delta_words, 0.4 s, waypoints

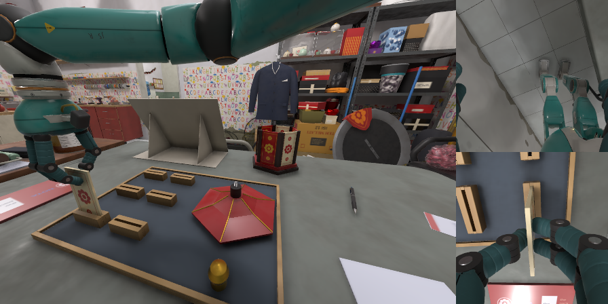R -305 149 273, -1 100 0, -29 0 -96, 0, tips 0 -9 145, 12 7 146, -12 7 146. L -396 -61 -38, 0 100 0, 70 0 72, 126, tips 0 75 145, 12 -74 147, -12 -74 147. Base. Head -46 20. Camera 271, 0 34 94, 100 0 0

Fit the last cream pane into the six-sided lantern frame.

R right 2 up 19t500515492i500488494m500488494 L right 0 B500500500
